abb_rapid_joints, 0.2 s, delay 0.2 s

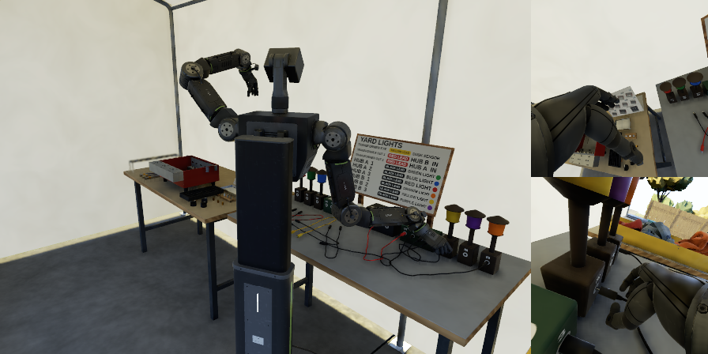R joints 4 5 53 80 -39 -54 91, 293 -631 855, 31 -30 -90, -54 -83 9, 13, tips 14 21 90, 14 58 91, 5 37 62, -9 34 55, -18 33 50. L joints -8 131 35 97 117 -70 29, 480 305 1465, 0 0 -100, -100 0 0, 81, tips 13 10 103, 18 -89 104, 3 -90 105, -11 -90 102, -24 -88 86. Torso joints 890. Base. Camera -1211 -461 1570, 89 37 -28, 38 -92 0
T_ROB_R: MoveAbsJ [4.0,4.9,53.4,80.2,-38.9,-54.2,90.9], vmax, fine, tool0;
T_ROB_R: g_MoveTo 13.2;
T_ROB_R: Set_thumb [14.5,21.4,90.4];
T_ROB_R: Set_index [14.2,57.7,91.4];
T_ROB_R: Set_middle [5.3,36.8,62.4];
T_ROB_R: Set_ring [-8.8,34.2,55.1];
T_ROB_R: Set_little [-18.3,33.1,49.5];
T_ROB_L: MoveAbsJ [-8.3,130.8,34.6,97.0,116.6,-70.3,29.4], vmax, fine, tool0;
T_ROB_L: g_MoveTo 80.6;
T_ROB_L: Set_thumb [12.7,10.4,103.3];
T_ROB_L: Set_index [17.7,-89.1,104.2];
T_ROB_L: Set_middle [3.3,-89.5,105.2];
T_ROB_L: Set_ring [-10.6,-90.1,102.1];
T_ROB_L: Set_little [-23.6,-87.9,85.7];
Set_torso [889.6];
Set_base [0.0,0.0,0.0];

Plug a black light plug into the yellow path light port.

T_ROB_R: MoveAbsJ [3.5,4.4,53.5,81.5,-38.5,-54.6,90.3], vmax, fine, tool0;
T_ROB_R: g_MoveTo 12.6;
T_ROB_R: Set_thumb [14.4,21.0,90.3];
T_ROB_R: Set_index [14.5,56.1,91.4];
T_ROB_R: Set_middle [5.2,36.1,62.1];
T_ROB_R: Set_ring [-8.8,34.2,55.2];
T_ROB_R: Set_little [-18.1,33.1,49.6];
